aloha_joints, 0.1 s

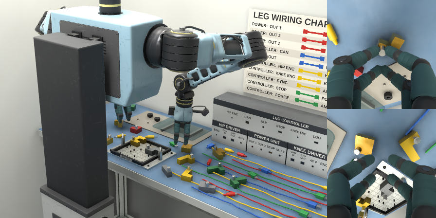R joints 85 16 -122 100 -101 55 50, 373 -16 68, -1 7 -100, -79 -61 -3, 20, tips 19 -18 131, 19 18 131, -19 18 131, -19 -18 131. L joints 72 66 -110 103 -109 52 102, 414 316 43, 7 -4 -100, 54 84 0, 5, tips 19 12 129, 19 -10 130, -19 -5 130, -19 5 130. Torso joints 852. Base. Camera -854 -944 787, 72 59 -37, 64 -77 1
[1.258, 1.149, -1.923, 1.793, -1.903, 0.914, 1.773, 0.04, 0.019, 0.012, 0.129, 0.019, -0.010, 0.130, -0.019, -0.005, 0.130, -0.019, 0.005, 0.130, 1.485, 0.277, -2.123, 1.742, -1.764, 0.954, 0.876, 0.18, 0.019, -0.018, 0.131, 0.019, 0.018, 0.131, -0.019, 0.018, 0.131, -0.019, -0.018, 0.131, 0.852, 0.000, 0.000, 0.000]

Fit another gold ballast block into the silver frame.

[1.308, 1.179, -1.912, 1.919, -1.912, 0.991, 1.676, 0.00, 0.019, -0.008, 0.119, 0.019, 0.021, 0.111, -0.019, 0.024, 0.110, -0.019, -0.024, 0.110, 1.516, 0.365, -2.151, 1.679, -1.644, 0.960, 0.106, 0.18, 0.019, -0.019, 0.131, 0.019, 0.018, 0.131, -0.019, 0.017, 0.131, -0.019, -0.017, 0.131, 0.852, 0.000, 0.000, 0.000]
